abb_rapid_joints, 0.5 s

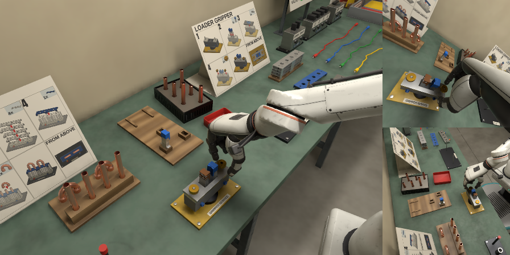R joints -3 -17 138 -45 36 47, 493 -27 110, 0 0 -100, 89 -45 0, 27, tips 22 33 176, 22 100 178, 9 62 105, -14 57 94, -30 56 85. Torso joints 430. Base. Camera 314 508 724, 35 -67 -66, -88 -47 1
MoveAbsJ [-2.7,-17.2,138.3,-45.0,35.5,47.2], vmax, fine, tool0;
g_MoveTo 26.6;
Set_thumb [21.6,32.8,176.3];
Set_index [21.7,99.9,178.2];
Set_middle [9.0,61.5,105.4];
Set_ring [-14.4,57.3,94.1];
Set_little [-30.5,55.7,85.0];
Set_torso [429.9];
Set_base [0.0,0.0,0.0];

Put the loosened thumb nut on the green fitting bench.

MoveAbsJ [-2.2,-16.0,137.5,-44.7,35.0,47.0], vmax, fine, tool0;
g_MoveTo 21.2;
Set_thumb [21.5,35.4,176.3];
Set_index [21.4,95.9,177.7];
Set_middle [9.0,61.6,105.6];
Set_ring [-14.5,57.3,94.1];
Set_little [-29.5,55.7,84.0];
Set_base [0.0,0.2,0.0];
